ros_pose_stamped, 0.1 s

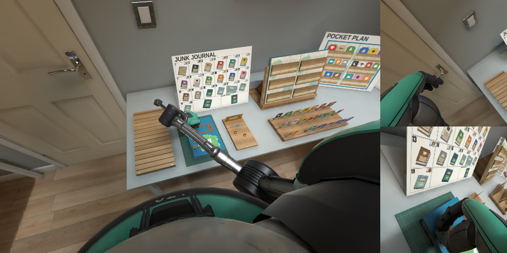R 448 -105 20, 0 1 -100, 49 -87 0, 5, tips 13 39 123, 23 59 125, 6 60 125, -10 42 60, -21 41 55. L 406 276 507, 0 0 -100, -100 0 0, 96, tips 15 12 123, 21 -106 124, 4 -106 125, -13 -107 122, -28 -104 102. Base. Head -14 54. Camera 82 -16 580, 54 -14 -83, -25 -97 1
right_pose: {position: {x: 0.4481, y: -0.1047, z: 0.0202}, orientation: {x: -0.967, y: -0.255, z: -0.003, w: 0.002}}
right_gripper: {position: 0.0051}
right_thumb: {thumb_x: 0.0127, thumb_y: 0.0389, thumb_z: 0.1230}
right_index: {index_x: 0.0231, index_y: 0.0585, index_z: 0.1248}
right_middle: {middle_x: 0.0059, middle_y: 0.0595, middle_z: 0.1249}
right_ring: {ring_x: -0.0100, ring_y: 0.0419, ring_z: 0.0602}
right_little: {little_x: -0.0210, little_y: 0.0406, little_z: 0.0546}
left_pose: {position: {x: 0.4062, y: 0.2755, z: 0.5066}, orientation: {x: 0.707, y: -0.707, z: -0.001, w: 0.000}}
left_gripper: {position: 0.0960}
left_thumb: {thumb_x: 0.0151, thumb_y: 0.0120, thumb_z: 0.1231}
left_index: {index_x: 0.0211, index_y: -0.1057, index_z: 0.1242}
left_middle: {middle_x: 0.0040, middle_y: -0.1062, middle_z: 0.1253}
left_ring: {ring_x: -0.0125, ring_y: -0.1069, ring_z: 0.1215}
left_little: {little_x: -0.0281, little_y: -0.1044, little_z: 0.1022}
base: {forward: 0.0000, left: 0.0000, turn_left: 0.000}
head: {pan: -0.249, tilt: 0.947}

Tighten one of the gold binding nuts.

right_pose: {position: {x: 0.4479, y: -0.1058, z: 0.0239}, orientation: {x: -0.967, y: -0.255, z: 0.001, w: -0.001}}
right_gripper: {position: 0.0215}
right_thumb: {thumb_x: 0.0147, thumb_y: 0.0279, thumb_z: 0.1239}
right_index: {index_x: 0.0242, index_y: 0.0655, index_z: 0.1248}
right_middle: {middle_x: 0.0067, middle_y: 0.0650, middle_z: 0.1258}
right_ring: {ring_x: -0.0100, ring_y: 0.0389, ring_z: 0.0642}
right_little: {little_x: -0.0211, little_y: 0.0406, little_z: 0.0576}
left_pose: {position: {x: 0.4065, y: 0.2741, z: 0.5069}, orientation: {x: 0.707, y: -0.707, z: -0.001, w: 0.000}}
base: {forward: -0.0001, left: -0.0001, turn_left: 0.000}
